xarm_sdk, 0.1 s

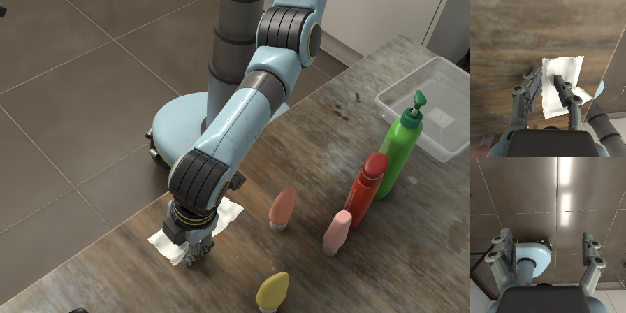R 628 -241 717, 0 0 -100, 0 -100 0, 104. L 585 464 777, -2 -13 -99, -2 -99 13, 23. Camera 877 803 1576, -48 -42 -77, -72 69 7
right.set_servo_cartesian([628.3, -240.8, 717.4, 180.0, 0.1, 0.0])
right.set_gripper_position(850)
left.set_servo_cartesian([585.4, 463.6, 777.0, 172.6, 0.9, -1.3])
left.set_gripper_position(186)

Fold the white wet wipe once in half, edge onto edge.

right.set_servo_cartesian([628.3, -240.8, 717.4, 180.0, 0.0, 0.0])
left.set_servo_cartesian([585.0, 473.0, 775.1, 177.0, 1.2, -1.2])
left.set_gripper_position(191)
